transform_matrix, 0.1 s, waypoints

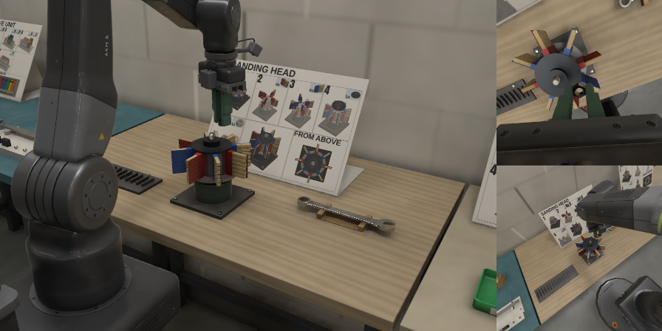R 494 -15 221, 0 -1 -100, -37 -93 0, 18. Base. Camera -416 -582 603, 79 44 -42, 49 -87 1
matrix: 0.930 -0.367 0.002 0.494 -0.367 -0.930 -0.006 -0.015 0.004 0.005 -1.000 0.221; gripper: 0.018
base: 0.000 0.000 0.000

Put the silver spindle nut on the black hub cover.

matrix: 0.984 -0.177 0.004 0.506 -0.177 -0.984 -0.001 0.020 0.004 0.001 -1.000 0.215; gripper: 0.000
base: 0.001 -0.001 0.000
